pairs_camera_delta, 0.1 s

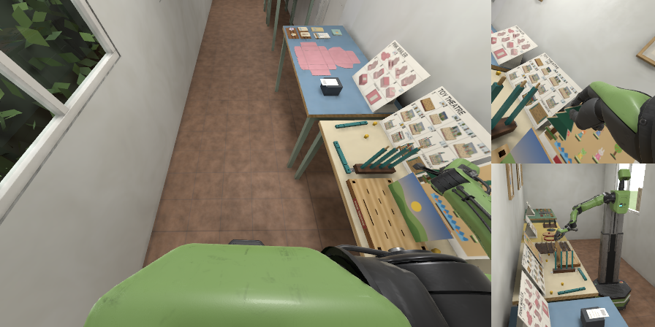R 739 40 614, 44 32 84, 75 -64 -16, 0, tips 20 60 116, 23 72 128, 4 65 129, -9 33 67. Base. Camera 1600, 0 -51 -86

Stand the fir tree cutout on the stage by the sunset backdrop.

position x=-33 y=-41 z=-8 rotation rx=+2.0 ry=+0.4 rz=-0.2 thumb thumb_x=+0 thumb_y=+17 thumb_z=-12 index index_x=-1 index_y=-11 index_z=-2 middle middle_x=+0 middle_y=-10 middle_z=-3 ring ring_x=+0 ring_y=+0 ring_z=+0
